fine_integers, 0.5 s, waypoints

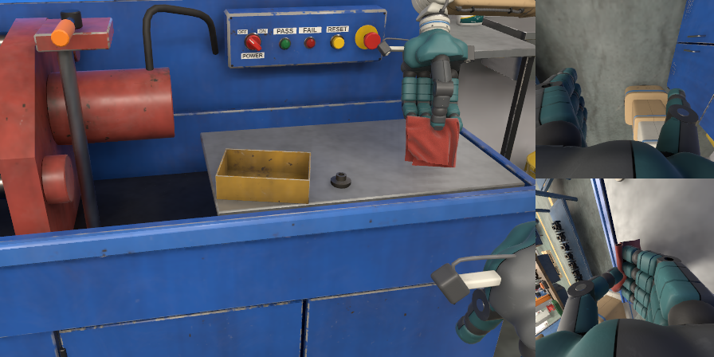R 441 -379 107, 15 57 -81, -20 -78 -59, 0, tips 0 -17 180, 43 5 183, 14 5 183, -14 5 183, -43 5 183. L 660 242 87, 0 0 -100, 0 -100 0, 156, tips 0 97 180, 43 -93 183, 14 -93 183, -14 -93 183, -43 -93 183. Camera 968 536 495, -18 -87 -46, -98 20 1
44136,-37890,10682,-24914,3199,-1012,0,0,-1656,17951,4273,514,18304,1424,517,18305,-1424,519,18306,-4273,509,18302,65963,24159,8718,-31390,6,40,15640,0,9661,18023,4273,-9339,18343,1425,-9339,18343,-1424,-9339,18343,-4273,-9339,18343

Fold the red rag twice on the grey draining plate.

44102,-37236,10005,-22940,7168,-2829,0,0,145,17188,4273,-238,17967,1424,-236,17968,-1424,-236,17968,-4273,-239,17967,65941,24162,8732,-31383,5,36,15640,0,9661,18023,4273,-9339,18343,1424,-9339,18343,-1424,-9339,18343,-4273,-9339,18343
